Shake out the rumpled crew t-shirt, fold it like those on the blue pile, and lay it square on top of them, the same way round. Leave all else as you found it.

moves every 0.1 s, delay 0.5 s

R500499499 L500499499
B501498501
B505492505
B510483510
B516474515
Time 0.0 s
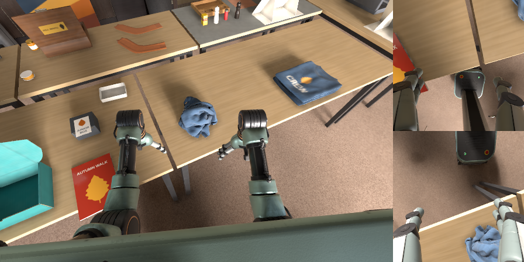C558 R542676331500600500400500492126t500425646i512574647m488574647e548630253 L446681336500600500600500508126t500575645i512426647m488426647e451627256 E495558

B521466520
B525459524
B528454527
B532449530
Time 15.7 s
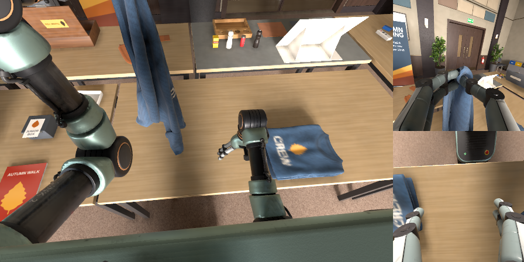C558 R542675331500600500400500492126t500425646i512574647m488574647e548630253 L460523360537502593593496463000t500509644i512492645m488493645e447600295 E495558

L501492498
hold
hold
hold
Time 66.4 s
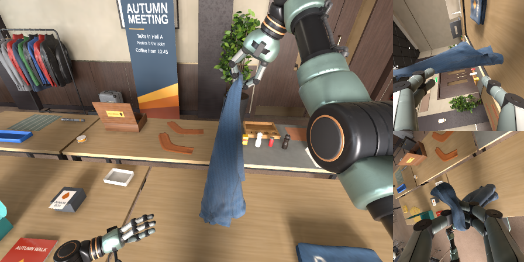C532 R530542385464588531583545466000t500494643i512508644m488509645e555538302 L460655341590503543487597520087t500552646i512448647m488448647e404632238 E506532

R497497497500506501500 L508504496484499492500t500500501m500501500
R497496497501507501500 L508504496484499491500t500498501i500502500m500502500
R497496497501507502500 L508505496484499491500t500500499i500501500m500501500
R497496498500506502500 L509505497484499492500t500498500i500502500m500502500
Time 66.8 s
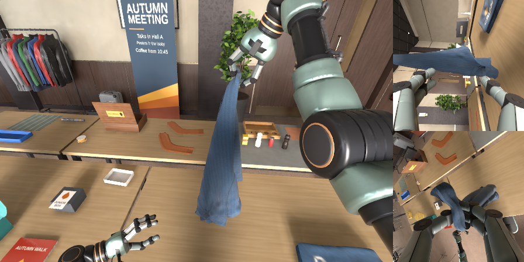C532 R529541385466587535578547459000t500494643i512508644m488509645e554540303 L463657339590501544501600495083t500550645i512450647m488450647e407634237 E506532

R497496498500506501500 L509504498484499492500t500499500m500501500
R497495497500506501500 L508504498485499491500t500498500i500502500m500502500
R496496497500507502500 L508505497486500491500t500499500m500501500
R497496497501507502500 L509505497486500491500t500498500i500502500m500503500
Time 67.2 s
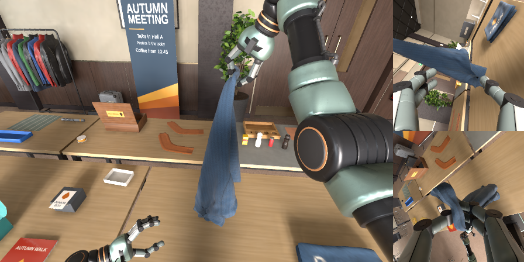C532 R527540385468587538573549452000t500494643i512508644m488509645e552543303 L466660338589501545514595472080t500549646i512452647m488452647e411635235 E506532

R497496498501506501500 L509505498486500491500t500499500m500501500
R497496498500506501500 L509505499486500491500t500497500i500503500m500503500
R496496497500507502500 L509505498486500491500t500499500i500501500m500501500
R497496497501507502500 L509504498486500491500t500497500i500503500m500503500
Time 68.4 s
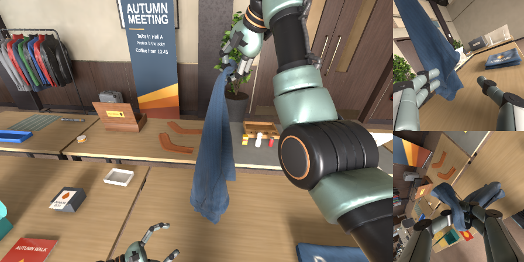C532 R522536385475584548553553434000t500494643i512508644m488509645e546545303 L477667336588494546544545422069t500544645i512457646m488457646e422639236 E506532

R497496498500506502500 L509505498487501491500t500499500i500501500m500501500
R499497498 L505503498492500495500t500496500i500503500m500503500
R500498498501501500500 L502500499497500498500t500501500i500500499m500499500
Li500499500m500499500
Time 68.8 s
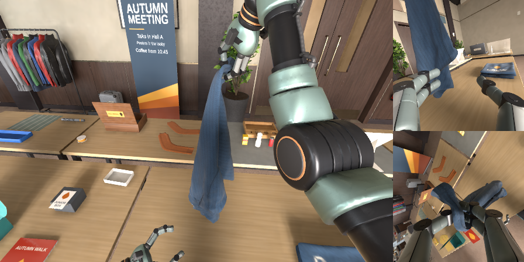C532 R520535385478583551546555430000t500494643i512508644m488509645e544545303 L481670336587493548548522415068t500543646i512458647m488458647e427640236 E506532

Li500499500m500499500
hold
hold
hold
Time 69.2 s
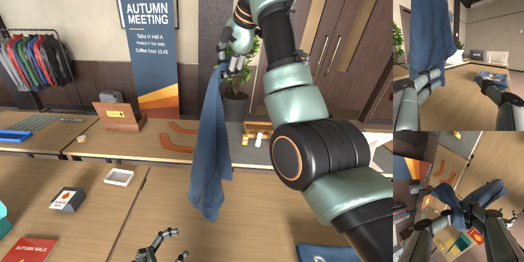C532 R518534385480583552539555426000t500494643i512508644m488509645e543544302 L484672336587491549549500413065t500541646i512459647m488459647e430640236 E506532

R501498498
hold
hold
hold
hold
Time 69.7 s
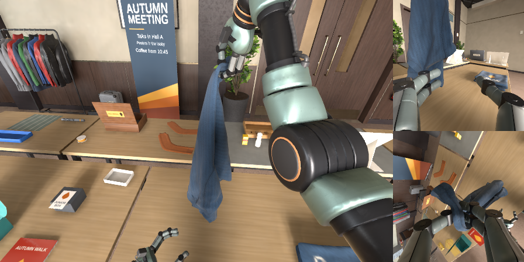C532 R518534385481583553539556427000t500494643i512508644m488509645e542545302 L484672336587491549549499413066t500542646i512459646m488459647e430640236 E506532

hold
hold
hold
R500499498 L501499499507499504500
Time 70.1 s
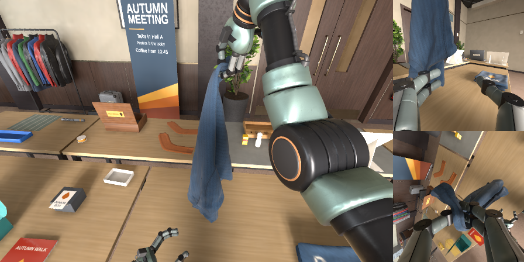C532 R518534385481583553539556427000t500494643i512508644m488509645e542545302 L484672336587491549549500413066t500542646i512459646m488459647e430640236 E506532

R498499498 L502499500514498509500
R497499498 L503498501516497510500
R497498498 L503498501516497510500
R497498498 L503498501517498510500
R497498498 L503498501517498510500
R497499498 L503499502516497510500
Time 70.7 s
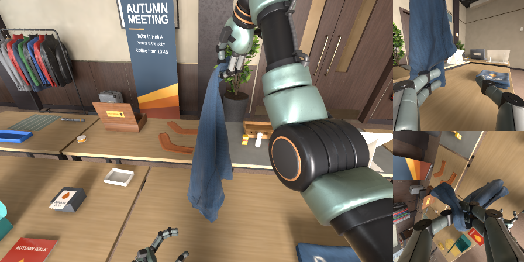C532 R518534385481583553539556427000t500494643i512508644m488509645e542545302 L484672336587491549550508414066t500542646i512459646m488459647e430640236 E506532

R497499498 L503499502516497510500
R497499498 L504498502516497510500
R497499498 L504498503516498510500
R497499498 L504498503516498510500
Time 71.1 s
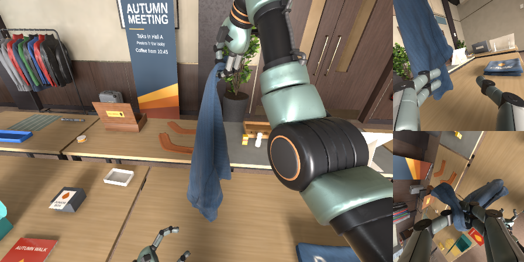C532 R516534385481583553539556427000t500494643i512508644m488509645e542544302 L485671337586492550550535421066t500542646i512459646m488459647e431640236 E506532

R497499498 L504498503516497510500
R497499498 L504498503517497510500
R497498498 L504498503516498510500
R497498498 L504498503516498510500
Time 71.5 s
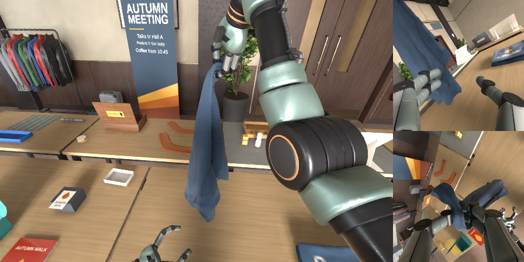C532 R515534385481583553539556427000t500494643i512508644m488509645e541543302 L486671338585492552546560434066t500542646i512459646m488459647e432641236 E506532

R497499498 L504498503516497510500
R497499498 L504498503516497510500
R497498498 L504498504516497510500
R497498498 L505498504515498510500
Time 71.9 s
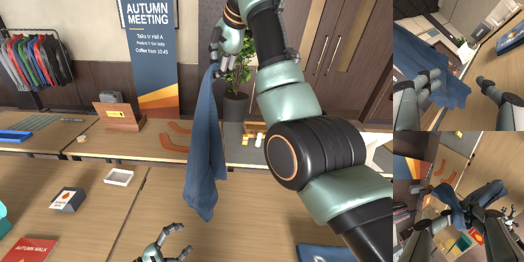C532 R513534385481583553539556427000t500494643i512508644m488509645e540543301 L488671340584492553537580453066t500542646i512459646m488459647e434641237 E506532

R498499498 L505498504514499510500
R499499498 L505497504514499510500
L505497505514499509500
L505497505514499509500
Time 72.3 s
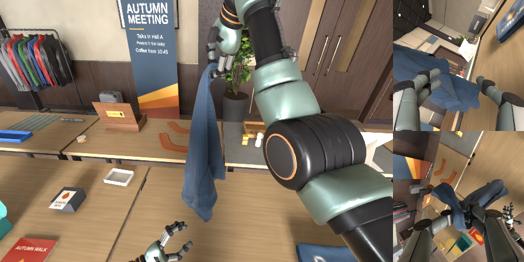C532 R511534386481583553539556427000t500494643i512508644m488509645e539542301 L489671342583491555526593476066t500542646i512459646m488459647e435641238 E506532

L505497505514498510500
L505496505514498510500
L506496506514499510500
L506496507514499509500
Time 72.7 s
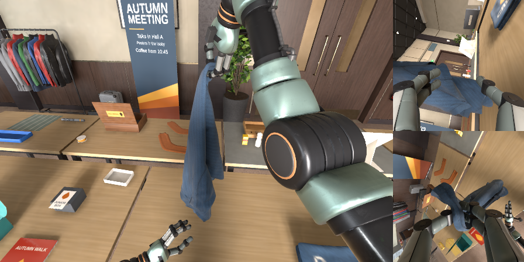C532 R510534386481583553539556427000t500494643i512508644m488509645e539541301 L491670344583492555512599497066t500542646i512459646m488459647e437641240 E506532

L506496507514498509500
L507496507514498510500
L507496507514499510500
L506495507514499510500
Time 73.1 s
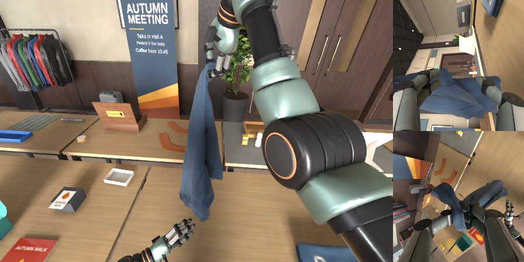C532 R510534386481583553539556427000t500494643i512508644m488509645e538541301 L493669347583492555498598518066t500542646i512459646m488459647e438641242 E506532

L506495507514499510500
L507495508514499509500
L508495508514498509500
L507496508513498509500
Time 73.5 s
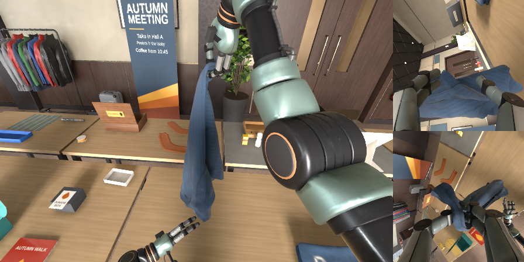C532 R510534386481583553539556427000t500494643i512508644m488509645e538541301 L496668350583492555485593535066t500542646i512459646m488459647e440641245 E506532

L507496508513499509500
L504497504508499506500
hold
hold
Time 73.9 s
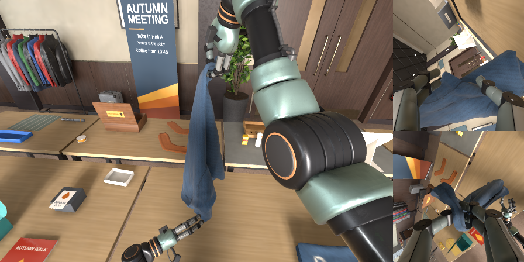C532 R510534386481583553539556427000t500494643i512508644m488509645e538541301 L499666355583492555471578555066t500542646i512459646m488459647e442640249 E506532

hold
hold
hold
hold
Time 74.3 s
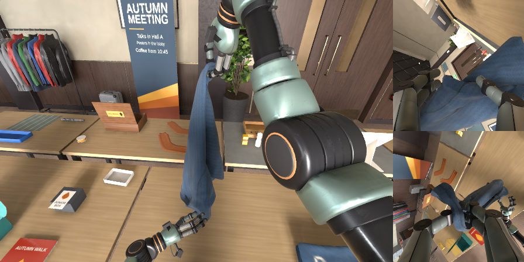C532 R510534386481583553539556427000t500494643i512508644m488509645e538541300 L501665357583493555462566565066t500542646i512459646m488459647e444640251 E506532

hold
L501498499
hold
hold
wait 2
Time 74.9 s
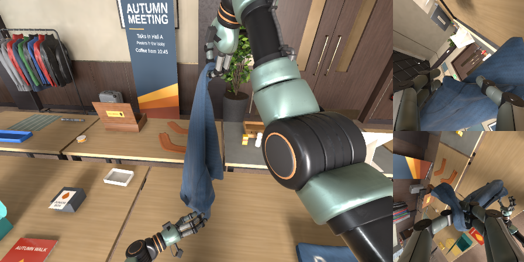C532 R510534386481583553539556427000t500494643i512508644m488509645e538541301 L501665357583493555462566565066t500542646i512459646m488459647e444640251 E506532

hold
L510497503499501498500
L520494508498501496500
L523492510498501494500
L522492509497501494500
L519492507497501495500
L517491507497500495500
L514490506497500494500
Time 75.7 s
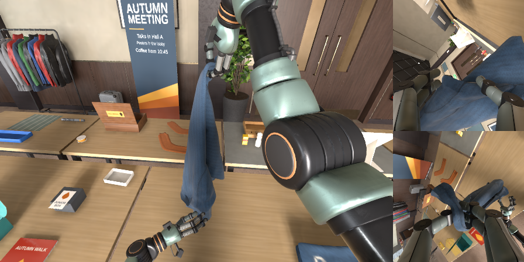C532 R510534386481583553539556427000t500494643i512508644m488509645e539541301 L502665358583492555463567564066t500542646i512459646m488459647e445640252 E506532

L511490505498501494500
L507490504498501495500
L505490504497501495500t500499500m500501500
L503489503t500496500i500503500m500503500
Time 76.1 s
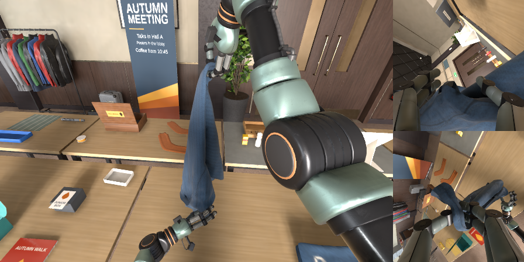C532 R510534386481583553539556427000t500494643i512508644m488509645e538541300 L511662362583487554470572562066t500542646i512459646m488459647e451638258 E506532

L501489502t500498500i500502500m500502500
L500488501t500496500i500503500m500503500
L499488501t500499500
L499487501t500496500i500503500m500503500
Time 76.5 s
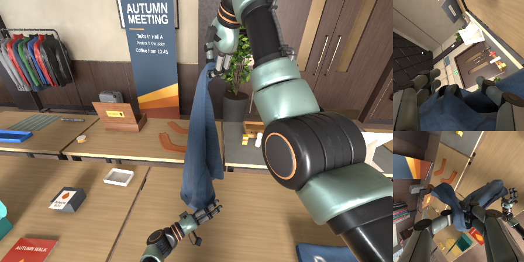C532 R510534386481583553539556427000t500494643i512508644m488509645e538541301 L516659365582483554476576560066t500542646i512459646m488459647e454636262 E506532

L498489500t500501500i500501500m500501500
L499493499t500501500
hold
hold
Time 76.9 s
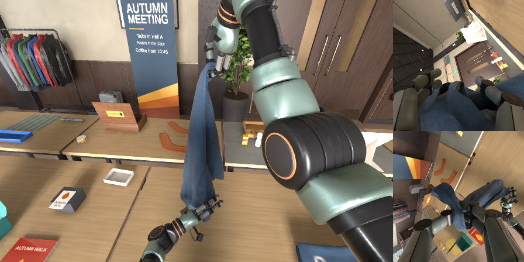C532 R510534386481583553539556427000t500494643i512508644m488509645e538541300 L517654367582481554480579558061t500539646i512461646m488461647e455636262 E506532

hold
hold
hold
hold
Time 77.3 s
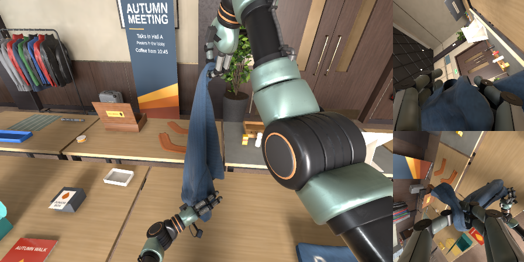C532 R510534386481583553539556427000t500494643i512508644m488509645e538541301 L516650367582481554480579558058t500538646i512463647m488463647e455636261 E506532

hold
hold
hold
hold
hold
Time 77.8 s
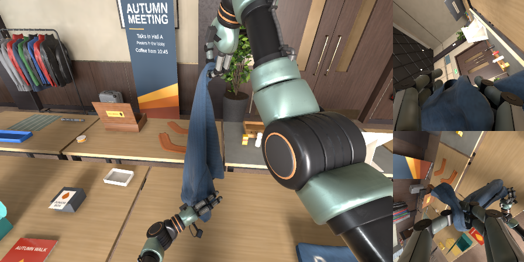C532 R510534386481583553539556427000t500494643i512508644m488509645e538541301 L516650367582481554480579558059t500539646i512462647m488463647e455636261 E506532

hold
hold
hold
L500497500t500498500i500502500m500502500
L500496502t500496500i500503500m500503500
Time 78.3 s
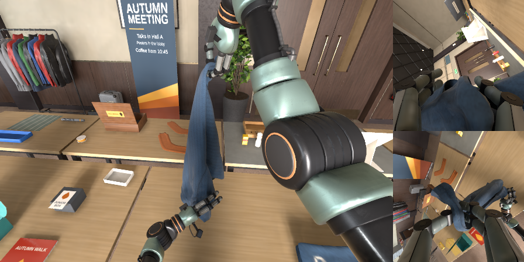C532 R510534386481583553539556427000t500494643i512508644m488509645e538541301 L516650367582481554480579558059t500539646i512462647m488463647e455636261 E506532

L500495503t500489498i500508499m500509499
L500496502t500495500i500505500m500505500
L501497502t500495500i500504500m500504500
L501497501t500492499i500507499m500507499
Lt500501500i500500501m500499500
Li500499500m500498500
